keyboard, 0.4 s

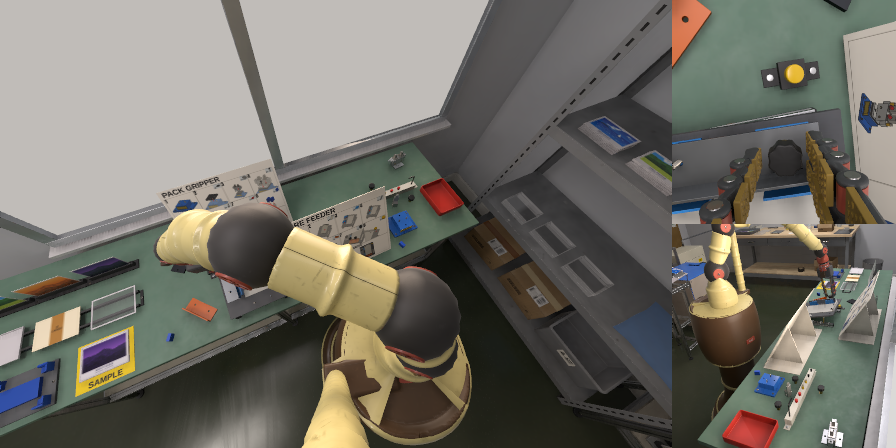R -425 823 281, -8 98 19, -29 -20 94, 38. Base. Camera 955, 1 88 47, 100 -1 0

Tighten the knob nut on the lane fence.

> r3 i3 q29 l5
